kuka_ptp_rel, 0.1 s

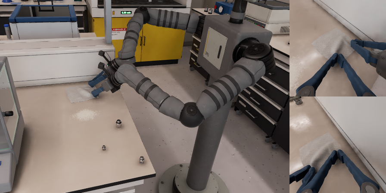R joints 97 25 -118 96 -161 83 82, 700 -150 19, 71 -21 -67, -28 -96 0, 1. L joints 58 18 -60 87 -152 68 -4, 689 -50 20, 54 -51 -67, -68 -73 0, 0. Camera 738 995 649, -24 -81 -53, -97 25 6

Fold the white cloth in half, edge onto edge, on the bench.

R: PTP_REL {A1 0.98, A2 -0.06, A3 0.36, A4 0.35, A5 0.85, A6 0.59, A7 -0.75}
R: GRIP(0.0)
L: PTP_REL {A1 0.84, A2 0.28, A3 0.11, A4 0.49, A5 0.39, A6 0.91, A7 -0.08}
L: GRIP(0.0)
